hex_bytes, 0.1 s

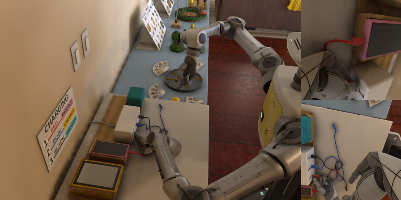R 143 762 1081, -53 29 -80, 30 94 15, 17, tips 15 27 134, 16 74 135, 7 47 80, -11 43 72. L -48 953 929, -52 -5 85, 20 -98 6, 0, tips 19 -52 133, 16 -69 136, 7 -48 67, -11 -46 60. Base. Camera 1805, 1 63 78, 100 -2 0

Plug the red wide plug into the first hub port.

800800800800800800D688008008008008008008008008008008008007F08047EC800800800FFF800800800800800800800800800800800800800800800
